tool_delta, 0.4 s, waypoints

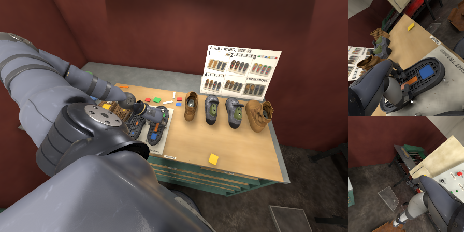R 561 279 -105, 0 100 0, 94 0 34, 96, tips 15 -12 123, 21 106 124, 4 106 125, -13 107 122, -28 104 102. L -89 592 375, 3 99 15, -99 1 13, 8, tips 17 -30 107, 18 -62 108, 6 -44 67, -10 -42 59, -21 -40 53. Base. Head 45 53. Camera 643, 0 80 60, 100 0 0

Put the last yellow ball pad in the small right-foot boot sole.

R500500500500499500500t500500500 L499500495500500500499t500498500i500500499m500501507r500502506l500500504 B500500500
